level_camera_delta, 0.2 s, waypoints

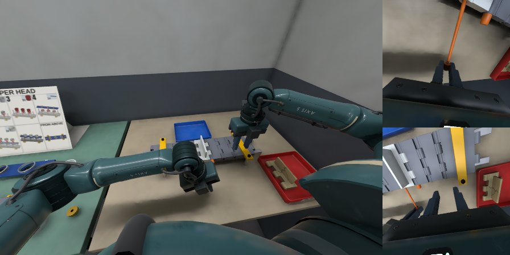R 188 362 328, 0 100 0, 99 0 16, 34. L 56 452 206, 34 94 5, 93 -34 15, 14. Base. Camera 493, 0 64 77, 100 0 0

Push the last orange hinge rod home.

L499500506500500500486
